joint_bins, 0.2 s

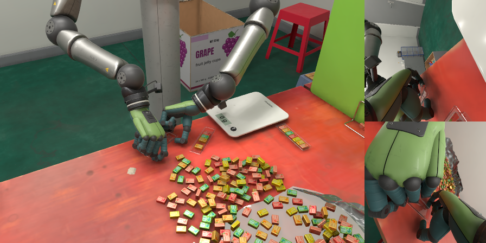R joints 24 24 -43 82 10 -49 1, 595 -167 2, 22 -32 -92, 81 58 -1, 18, tips 17 22 106, 17 67 108, 6 44 66, -10 42 59, -22 41 54. L joints 47 12 -80 56 118 -38 -147, 542 -98 2, 53 -51 -67, 70 72 1, 20, tips 17 -22 106, 17 -68 107, 6 -44 68, -10 -41 60, -21 -40 55. Camera 1249 -231 623, -77 19 -61, 25 97 -1

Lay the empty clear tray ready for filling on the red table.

128 128 128 128 128 128 128 83 128 124 129 127 133 127 128 128 132 128 127 131 129 127 131 128 128 128 128 128 128 128 85 128 130 128 127 121 128 128 129 131 128 130 130 128 129 131
